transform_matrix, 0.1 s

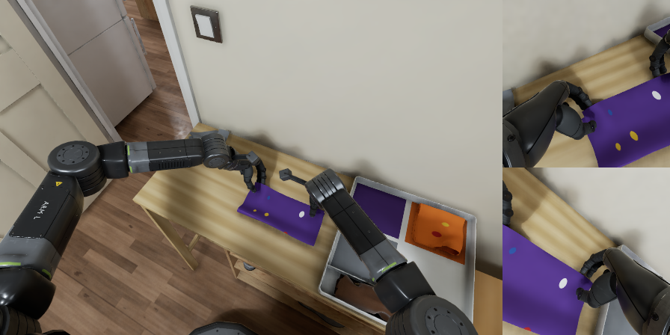R 587 -80 874, -21 1 -98, 98 -1 -21, 29, tips 15 25 124, 24 69 125, 6 69 125, -10 40 66, -21 39 59. L 584 113 873, -20 -35 -91, -98 2 21, 29, tips 15 -25 124, 23 -69 125, 7 -69 125, -10 -40 66, -21 -39 59. Base. Camera 182 -123 1613, 50 31 -81, 47 -88 -5
right matrix: 0.012 0.977 -0.213 0.587 1.000 -0.011 0.006 -0.080 0.004 -0.213 -0.977 0.874; gripper: 0.029; thumb: 0.015 0.025 0.124; index: 0.024 0.069 0.125; middle: 0.006 0.069 0.125; ring: -0.010 0.040 0.066; little: -0.021 0.039 0.059
left matrix: 0.059 -0.978 -0.199 0.584 -0.936 0.015 -0.352 0.113 0.347 0.207 -0.914 0.873; gripper: 0.029; thumb: 0.015 -0.025 0.124; index: 0.023 -0.069 0.125; middle: 0.007 -0.069 0.125; ring: -0.010 -0.040 0.066; little: -0.021 -0.039 0.059
base: 0.000 0.000 0.000

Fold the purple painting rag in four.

right matrix: 0.012 0.979 -0.206 0.593 1.000 -0.011 0.007 -0.082 0.004 -0.206 -0.979 0.878; gripper: 0.030; ring: -0.010 0.040 0.065
left matrix: 0.056 -0.980 -0.191 0.591 -0.933 0.017 -0.359 0.115 0.355 0.199 -0.913 0.880; thumb: 0.015 -0.024 0.125; index: 0.024 -0.069 0.125; middle: 0.007 -0.069 0.126; ring: -0.010 -0.040 0.065
